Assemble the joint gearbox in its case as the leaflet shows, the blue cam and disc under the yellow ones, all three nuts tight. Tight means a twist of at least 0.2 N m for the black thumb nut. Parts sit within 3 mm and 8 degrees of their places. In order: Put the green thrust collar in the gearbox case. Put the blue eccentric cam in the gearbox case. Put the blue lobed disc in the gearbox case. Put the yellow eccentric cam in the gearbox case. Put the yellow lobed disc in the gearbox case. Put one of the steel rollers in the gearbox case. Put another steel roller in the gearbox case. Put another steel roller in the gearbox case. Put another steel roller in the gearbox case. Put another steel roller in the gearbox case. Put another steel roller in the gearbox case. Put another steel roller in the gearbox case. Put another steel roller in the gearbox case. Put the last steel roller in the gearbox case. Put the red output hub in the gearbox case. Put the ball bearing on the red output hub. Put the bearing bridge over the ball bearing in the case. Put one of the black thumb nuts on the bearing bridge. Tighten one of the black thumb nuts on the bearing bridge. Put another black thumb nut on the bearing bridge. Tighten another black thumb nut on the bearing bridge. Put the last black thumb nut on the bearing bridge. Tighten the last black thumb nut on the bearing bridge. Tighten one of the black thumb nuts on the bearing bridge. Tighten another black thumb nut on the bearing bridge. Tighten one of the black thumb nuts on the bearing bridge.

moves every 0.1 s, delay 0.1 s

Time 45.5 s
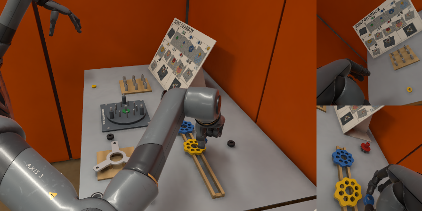C531 R534620404501600498549501587008t517529607i525561609m506545564r487542557e481587305 L403572527499600500415499447096t517513622i529394623m506393625r482393621e331594492

R455499542500498500500
R456500542500497501500
R456500541501497501500
R455500541501498500500
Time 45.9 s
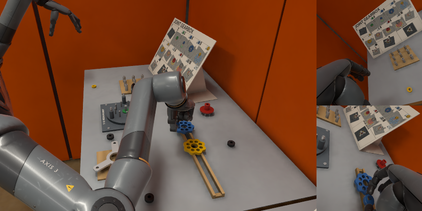C531 R517619420501600498547501589008t517529607i525561609m506545564r487542557e483591312 L403572527499600500415499447096t517513622i529394623m506393625r482393621e331594492

R454500541500498500500
R454500542500498500500
R455501542500498500500
R455501541500497500500
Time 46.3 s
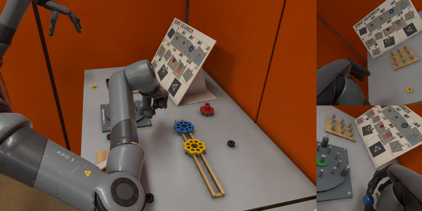C531 R495620441501600498544501590008t517529607i525561609m506545564r487542557e486598332 L403572527499600500415499447096t517513622i529394623m506393625r482393621e331594492

R456500540
R459500538501498500500
R467506531501498500500
R476511523
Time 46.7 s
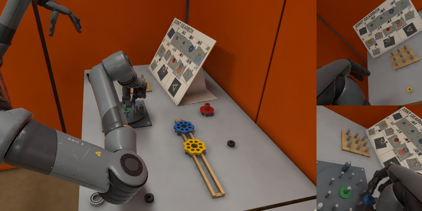C531 R477621457502600498541501591008t517529607i525561609m506545564r487542557e485601349 L403572527499600500415499447096t517513622i529394623m506393625r482393621e331594492

R486512513
R493510506
R498506502t502504499r500501499
hold
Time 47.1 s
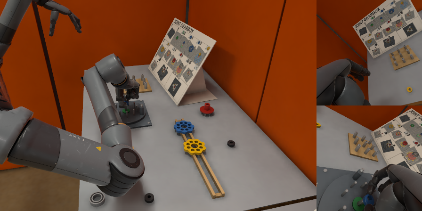C531 R473625461501600499541501591008t517529607i525561609m506545564r486542557e483603353 L403572527499600500415499447096t517513622i529394623m506393625r482393621e331594492

hold
R500500499
R499501499500500498500
R498502500500501497500
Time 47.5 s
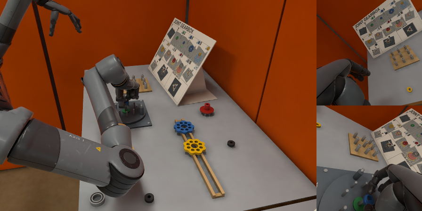C531 R473625461502600499541500591008t518528608i525561609m506545564r486543556e483603353 L403572527499600500415499447096t517513622i529394623m506393625r482393621e331594492

R498504500
R499505500
R500505500
R500505500
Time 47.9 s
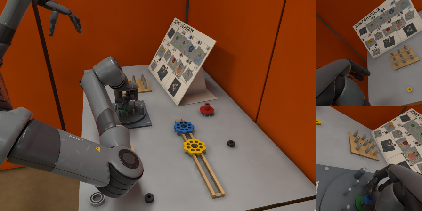C531 R473627461504600499541499591008t518528608i525561609m506545564r486543556e483603353 L403572527499600500415499447096t517513622i529394623m506393625r482393621e331594492

R500506500
R500506500
hold
hold
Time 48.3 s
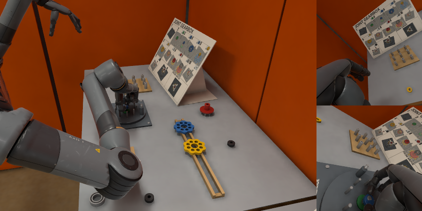C531 R473629461504600499541500591008t517528608i525561609m506545564r486543556e482604352 L403572527499600500415499447096t517513622i529394623m506393625r482393621e331594492

R500501500
hold
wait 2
Lm500507500r500502500
Lm500533495r502520501
